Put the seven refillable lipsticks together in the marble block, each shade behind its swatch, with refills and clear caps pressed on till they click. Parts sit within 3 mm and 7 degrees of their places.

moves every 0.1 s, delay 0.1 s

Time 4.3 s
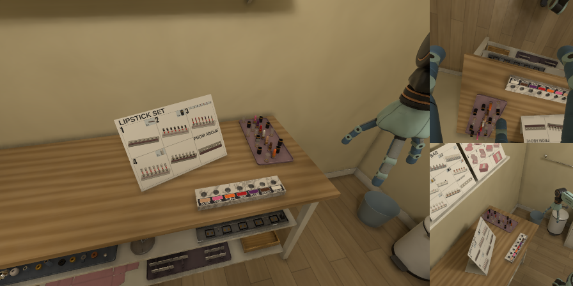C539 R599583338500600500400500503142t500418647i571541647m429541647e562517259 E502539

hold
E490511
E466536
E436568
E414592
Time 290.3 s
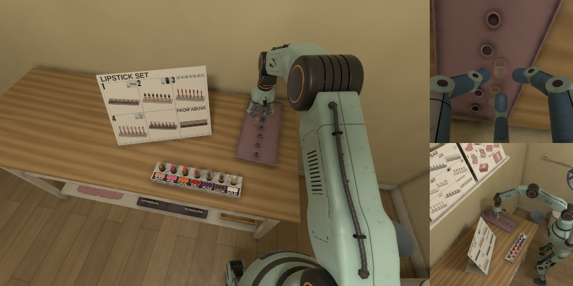C556 R548664402500600500414501551033t500475646i521512646m479512646e550561326 E497556

R500509500
R501514500
R501516500
R501516500
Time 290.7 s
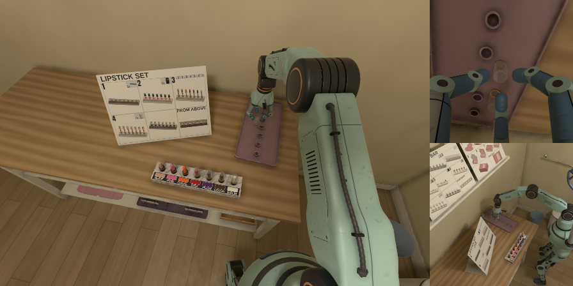C556 R549669402501600500414501551033t500475646i521512646m479512646e550563326 E497556

R500513500
R500510500
R500506500
hold
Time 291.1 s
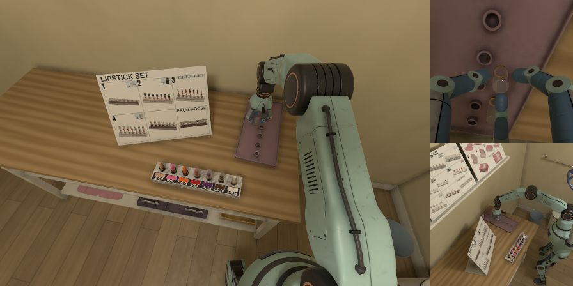C556 R549674402500600500414501551033t500475646i521512646m479512646e550567328 E497556

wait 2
Rt500505500i496498500m503498500
hold
Rt500505500
Rt500505500i496498500m503498500
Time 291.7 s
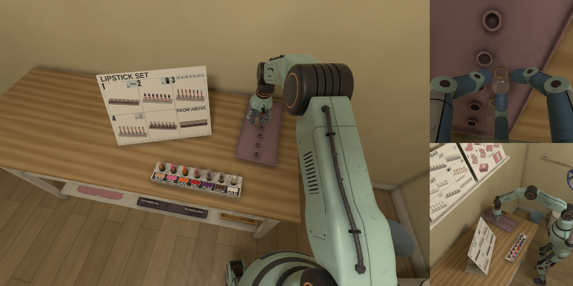C556 R549674402500600500414500551028t500479646i519511646m480511646e550567328 E497556

Rt500505500i496498500m503498500
Rt500505500m503498500
Rt500505500i496498500m504498500
Rt500501500i499499500m501500500
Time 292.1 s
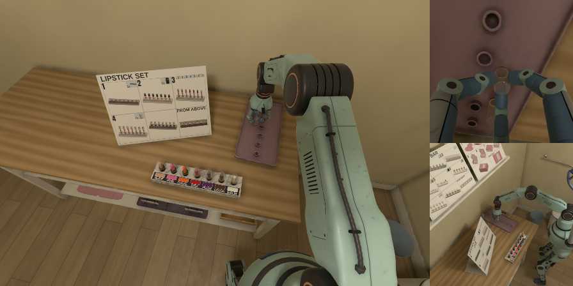C556 R549674402500600500414500551020t500484647i516509646m483510646e550567328 E497556

Rt500506497i492495496m508496496
Rt500511493i485491491m515491491
Rt500515492i481489488m518489489
Rt500513493i482490489
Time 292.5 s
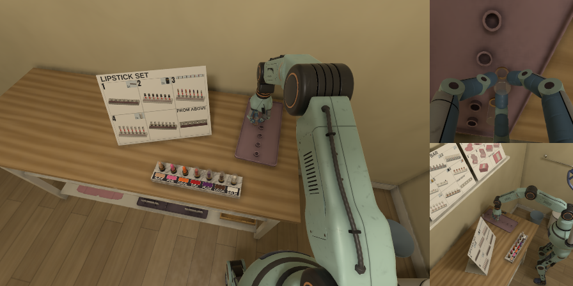C556 R549674402500600500414500551016t500486646i514508646m485509646e550567328 E497556

hold
Ri482492490
hold
hold
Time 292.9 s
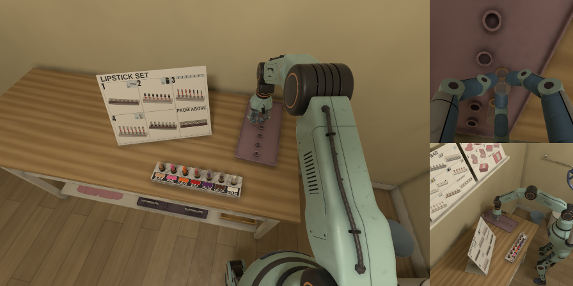C556 R549674402500600500414500551015t500487646i514507646m485509646e550567328 E497556

R500494501
R501487501
R501479500
R500473499
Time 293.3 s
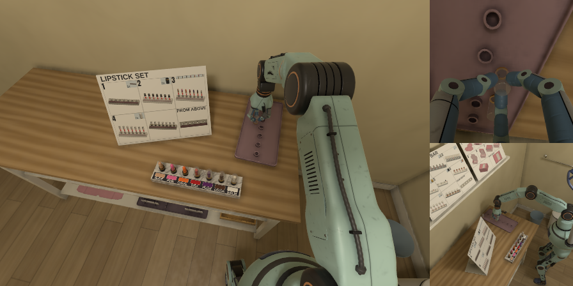C556 R549672403500600500414500551015t500487646i514507646m484508646e550565327 E497556

R497468497
R494468492
R488475483500501500500
R482483474500502500500
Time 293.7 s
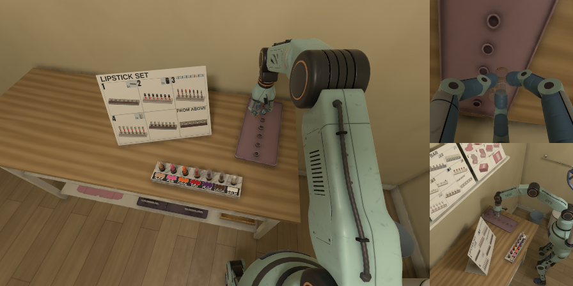C556 R548659401500600500414500551015t500487646i514507646m484508646e550556323 E497556

R477489467500503500500i482493490m519491489
R475493464500503500500
R474495463499503500500
R474495464499503501500
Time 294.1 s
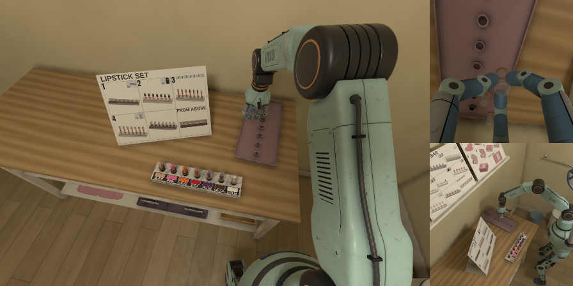C556 R538653387501600501416500554015t500487645i514507645m484508646e545542315 E497556

R474495464500503501500
R474495463500503500500
R474494463500503500500
R473494465500503500500t500511494i481494490m519492489
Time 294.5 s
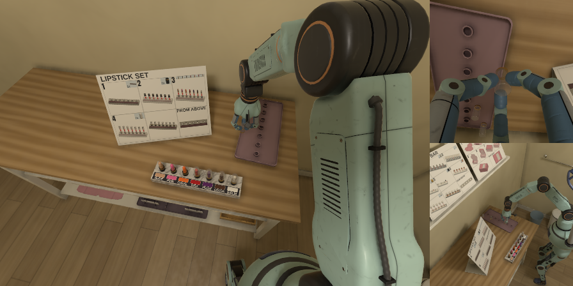C556 R527651371500600502418499558015t500487645i514507645m484508646e540532306 E497556

R470496469499503500500
R467497473499502501500
R463498477500502501500
R461499479
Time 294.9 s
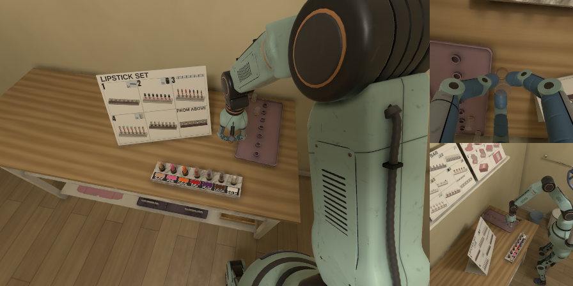C556 R514649357500600502421499561015t500488645i513507646m484508646e535526298 E497556

R460499479499502500500
R461498479
R461499480500502501500
R461500480t500510495i481494490m520492489
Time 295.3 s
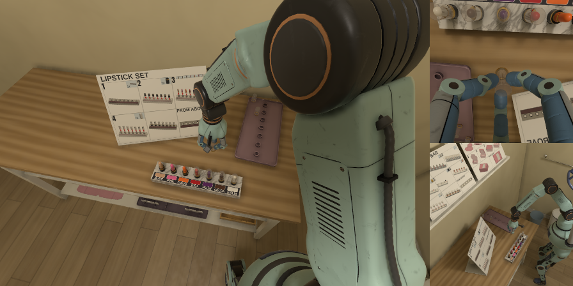C556 R496649348501600502423499563015t500488645i513507646m484508646e527525293 E497556

R460500479500502501500
R462499480500502500500
R466501482500502500500
R472504484
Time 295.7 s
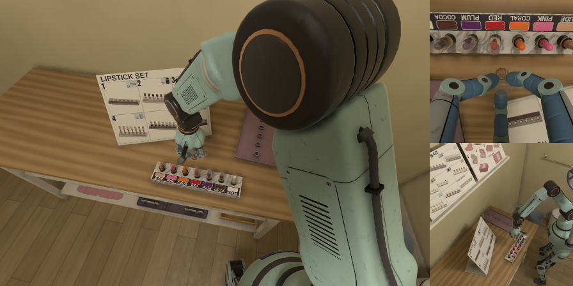C556 R479648339500600503425499566015t500488645i513508646m484509646e519525290 E497556

R484510490
R494514496500500501500
R499512499
R500507500
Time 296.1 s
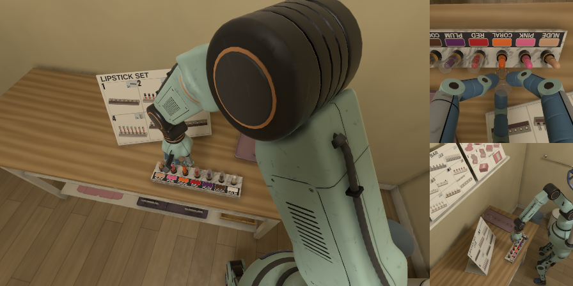C556 R471652335500600503425498567015t500488645i513508646m484509646e514528289 E497556

R500503501t499509496i481495490m521493489
hold
R500500500
hold
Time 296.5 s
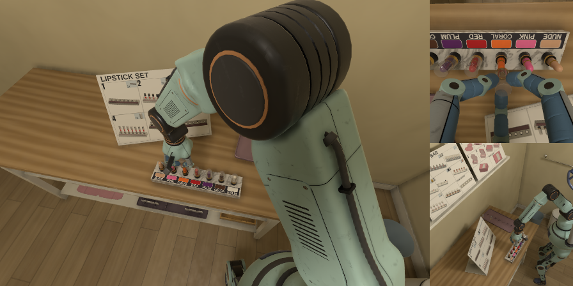C556 R471654335500600503425498566015t500488645i513508646m484509646e513528290 E497556

hold
R501501498501500501500
R502502497502500502500
R502503498
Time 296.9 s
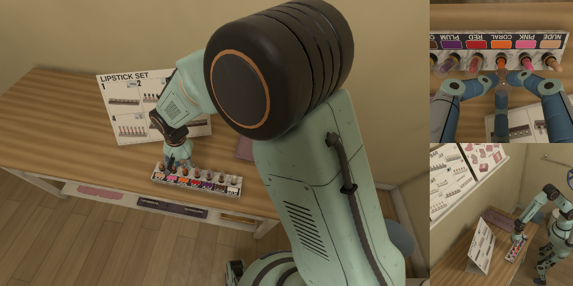C556 R472654334499600504425497566015t500488645i513508646m484509646e514528290 E497556

R501505499
R500506500
R499505500t499508496i480495489m521492488
R500505500
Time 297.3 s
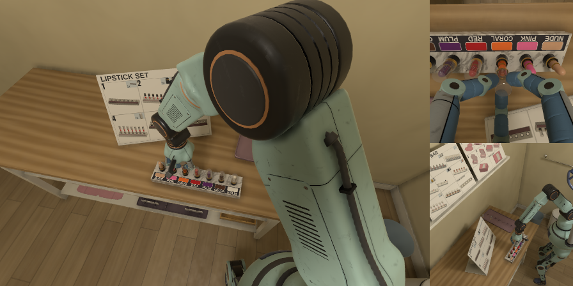C556 R472657334498600504425496566015t500488645i513508646m484509646e514528290 E497556

R500505500
R500505500
R500505499
R500505500
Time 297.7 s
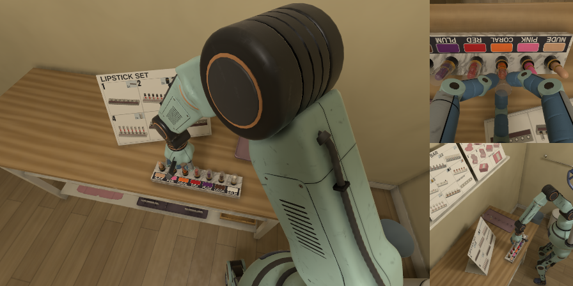C556 R472659334498600504425496566015t500488645i513508646m484509646e513530291 E497556

R500505500
R500506500
R500506500
R500505500
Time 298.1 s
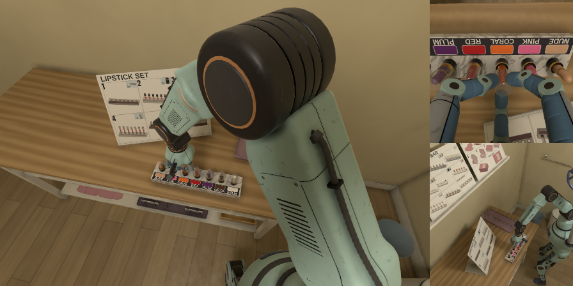C556 R472661334498600504425496566015t500488645i513508646m484509646e512531292 E497556

R500505500t499507497i480496490
R500505500
R500505500
R500505500t499507496i480496489m522493488
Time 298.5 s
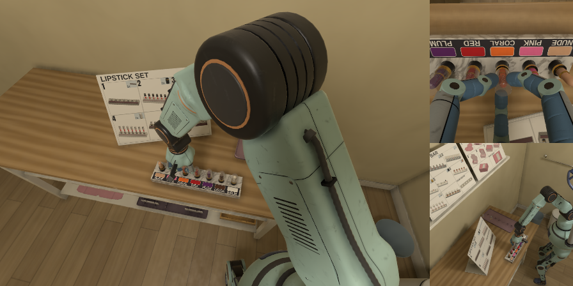C556 R472663334498600504425496566015t500488646i513508646m484509646e511532293 E497556

R500505500t499507496
R500505500t499507497
R500506500t499506497
R500506499500500500500t499506497
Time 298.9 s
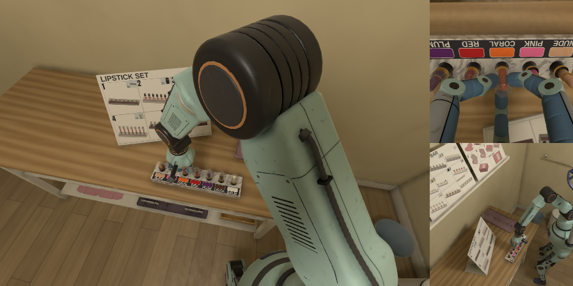C556 R472665334498600505425495566015t500488645i513508645m484509646e510533294 E497556

R500500500t499506497i480496490
Rt499506497
R500501500
hold
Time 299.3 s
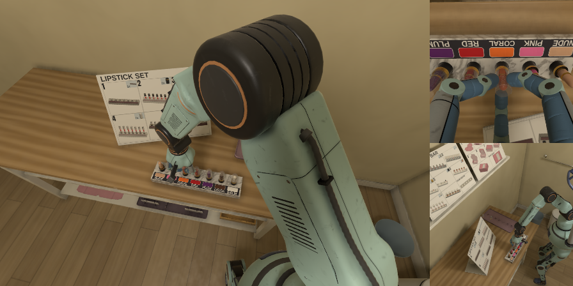C556 R472665334498600505425495566015t500488645i513508645m484509646e511533294 E497556

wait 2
Rt499504499i488497495m514495494
Rt500501500i498499499m503499499
Rt500498500i501501500m499501500
Rt500496500i503502500m497502500
Rt500491500i505503500m495503500
Rt500490501i507504501m494504500
Ri505503501m496502500
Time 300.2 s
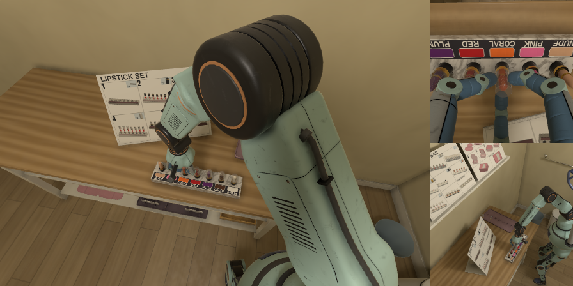C556 R472665334498600505425495566023t500483645i516510645m481511646e510533294 E497556

Ri503501501m500500501
hold
R500499500
R500497500
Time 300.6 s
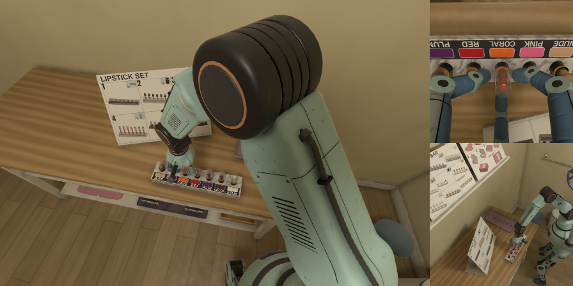C556 R472665334498600505425495566033t500476646i521512647m478513647e510533294 E497556

R500495500
R500492500
R500489500
R500487500
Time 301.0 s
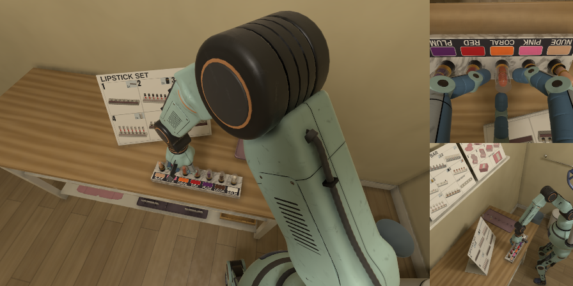C556 R472662334498600505425495566033t500476646i522512647m479512647e511532293 E497556

R500488500
R500491500
R500495500
hold
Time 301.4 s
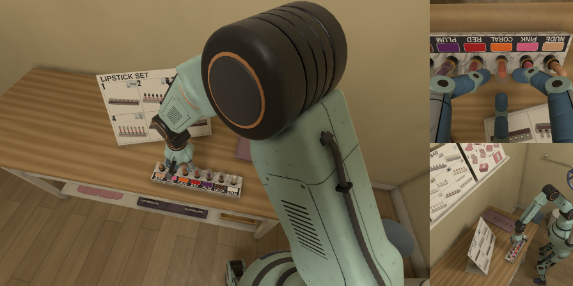C556 R472657334498600505425495566033t500476646i522512647m479512647e513529291 E497556

hold
R504497504
R508494508
R515493512
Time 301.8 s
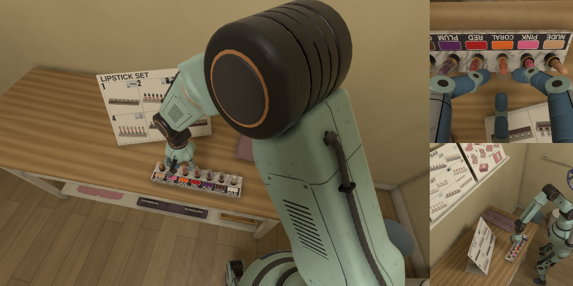C556 R473656335498600505425495566033t500476646i522512647m479512647e514529290 E497556

R521494515
R529496518
R535498519
R539499520
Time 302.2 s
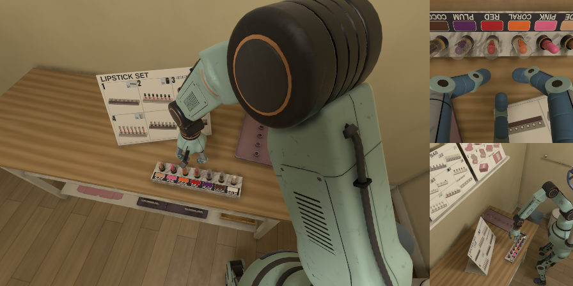C556 R483654342498600504425495566033t500476646i522512647m479512647e519527292 E497556

R539499520
R539498520500500499500
R540498520
R539498520
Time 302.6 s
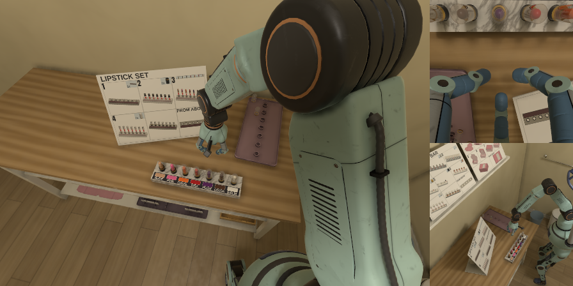C556 R501653350498600504425496566033t500476646i522512647m479512647e528526296 E497556

R539499521
R538499523
R536499525500500499500
R532500529
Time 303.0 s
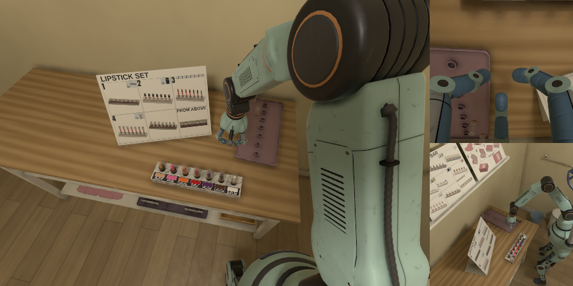C556 R517653360498600504425496566033t500476646i522512647m479512647e536527299 E497556

R530501533
R529500535500500499500
R528500535
R527500534
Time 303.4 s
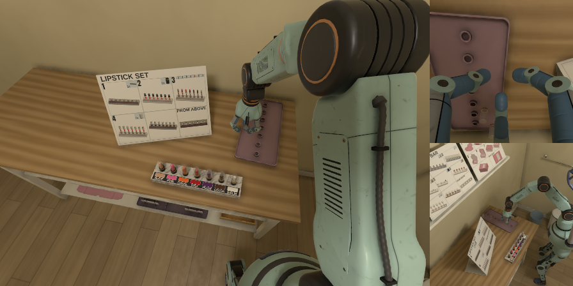C556 R531653374499600503425497566033t500476646i522512647m479512647e542532306 E497556

R528500534500501499500
R528501534
R528501535
R526500536501500499500
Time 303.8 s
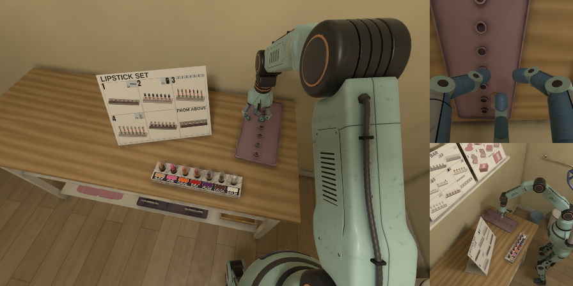C556 R543653390499600503426498567033t500476646i522512647m479512647e547541314 E497556

R523500536
R516502538
R509504541
R504507540
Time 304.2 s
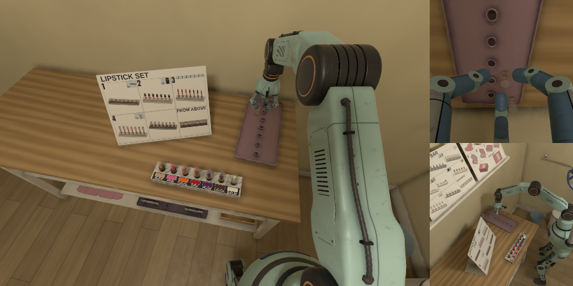C556 R552653406500600503426498567033t500476646i522512647m479512647e551554323 E497556

R501510535
R500516523
R499521510
R499520503
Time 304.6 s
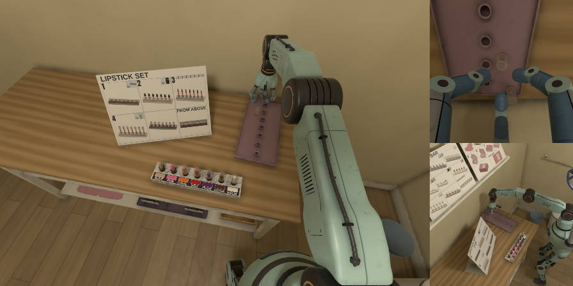C556 R552659418500600503426498567033t500476646i522512647m479512647e552577331 E497556

R500516501
R500509501
hold
hold
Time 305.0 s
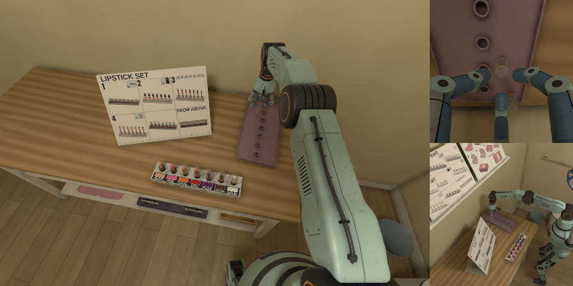C556 R552665419500600503426498567033t500476646i522512647m479512647e552583332 E497556

hold
R500503500
R500508500
R500514500
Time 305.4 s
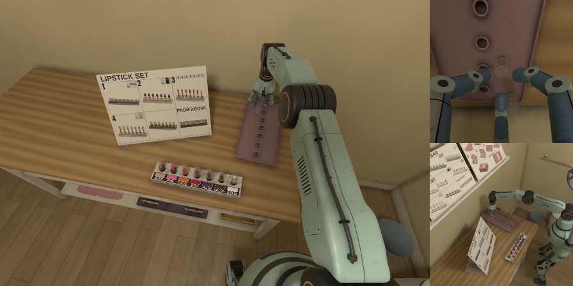C556 R552666419500600503426498567033t500476646i522512647m479512647e552583332 E497556

R499517500
R499517499
R500514500
R500509500
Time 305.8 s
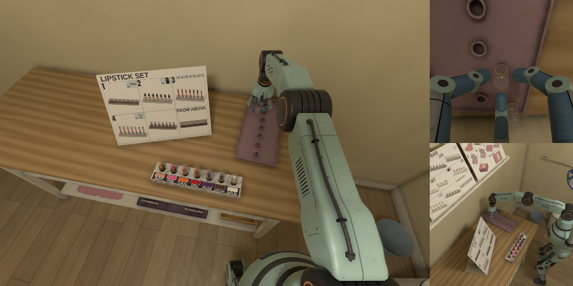C556 R552672418500600503426498567033t500476646i522512647m479512647e552587332 E497556

R500506500
hold
hold
hold
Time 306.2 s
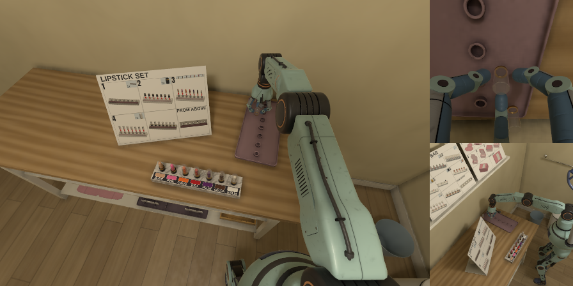C556 R552674419500600503426498567033t500476646i522512647m479512647e552589332 E497556

Rt500504501i495498500m505497500
hold
Rt500505500i495497500m505497500
Rt500506500i495497500m506497500
Rt500506500i496497500m505497500
